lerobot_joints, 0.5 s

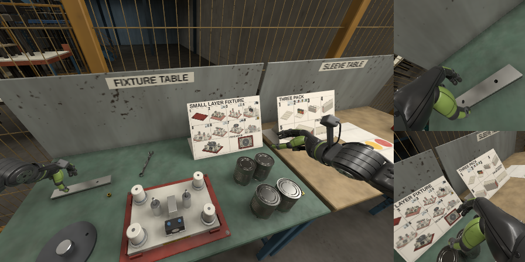R joints 27 79 -26 125 40 -47 117, 517 -305 236, 55 61 -57, 74 -67 0, 63, tips 15 8 124, 24 86 125, 7 86 125, -10 40 66, -21 39 60. L joints 9 81 -18 95 60 -50 36, 461 531 62, -1 -1 -100, -94 -33 1, 64, tips 15 -8 124, 24 -86 125, 6 -86 125, -10 -40 66, -21 -39 59. Torso joints 439. Base. Camera 109 0 583, 80 0 -60, 0 -100 0
{"right_j1.pos": 27.0, "right_j2.pos": 79.4, "right_j3.pos": -26.3, "right_j4.pos": 124.8, "right_j5.pos": 39.6, "right_j6.pos": -46.6, "right_j7.pos": 116.8, "right_grip.pos": 66, "right_thumb_x.pos": 14.7, "right_thumb_y.pos": 7.7, "right_thumb_z.pos": 124.0, "right_index_x.pos": 24.1, "right_index_y.pos": 85.6, "right_index_z.pos": 125.4, "right_middle_x.pos": 6.5, "right_middle_y.pos": 85.7, "right_middle_z.pos": 124.8, "right_ring_x.pos": -9.7, "right_ring_y.pos": 40.3, "right_ring_z.pos": 66.0, "right_little_x.pos": -21.0, "right_little_y.pos": 38.9, "right_little_z.pos": 59.5, "left_j1.pos": 9.2, "left_j2.pos": 80.7, "left_j3.pos": -18.4, "left_j4.pos": 94.7, "left_j5.pos": 59.6, "left_j6.pos": -50.1, "left_j7.pos": 35.6, "left_grip.pos": 66, "left_thumb_x.pos": 15.2, "left_thumb_y.pos": -7.6, "left_thumb_z.pos": 124.2, "left_index_x.pos": 23.7, "left_index_y.pos": -86.0, "left_index_z.pos": 125.0, "left_middle_x.pos": 6.2, "left_middle_y.pos": -86.2, "left_middle_z.pos": 124.9, "left_ring_x.pos": -9.9, "left_ring_y.pos": -40.1, "left_ring_z.pos": 65.8, "left_little_x.pos": -21.1, "left_little_y.pos": -38.9, "left_little_z.pos": 59.2, "t1.pos": 439.0, "forward.pos": 0.0, "left.pos": 0.0, "turn_left.pos": 0.0}

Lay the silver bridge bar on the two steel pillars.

{"right_j1.pos": 27.2, "right_j2.pos": 79.1, "right_j3.pos": -26.4, "right_j4.pos": 124.8, "right_j5.pos": 39.8, "right_j6.pos": -46.9, "right_j7.pos": 116.6, "right_grip.pos": 66, "right_thumb_x.pos": 14.8, "right_thumb_y.pos": 8.1, "right_thumb_z.pos": 124.0, "right_index_x.pos": 24.1, "right_index_y.pos": 85.8, "right_index_z.pos": 125.4, "right_middle_x.pos": 6.5, "right_middle_y.pos": 85.5, "right_middle_z.pos": 124.9, "right_ring_x.pos": -9.7, "right_ring_y.pos": 40.3, "right_ring_z.pos": 66.2, "right_little_x.pos": -20.7, "right_little_y.pos": 38.9, "right_little_z.pos": 59.5, "left_j1.pos": 9.5, "left_j2.pos": 77.4, "left_j3.pos": -19.6, "left_j4.pos": 96.7, "left_j5.pos": 53.2, "left_j6.pos": -51.6, "left_j7.pos": 40.0, "left_grip.pos": 66, "left_thumb_x.pos": 15.2, "left_thumb_y.pos": -8.0, "left_thumb_z.pos": 124.2, "left_index_x.pos": 23.6, "left_index_y.pos": -85.3, "left_index_z.pos": 125.0, "left_middle_x.pos": 6.1, "left_middle_y.pos": -86.0, "left_middle_z.pos": 125.0, "left_ring_x.pos": -10.0, "left_ring_y.pos": -40.1, "left_ring_z.pos": 65.9, "left_little_x.pos": -20.7, "left_little_y.pos": -39.0, "left_little_z.pos": 59.2, "t1.pos": 439.0, "forward.pos": -0.2, "left.pos": 0.2, "turn_left.pos": 0.0}
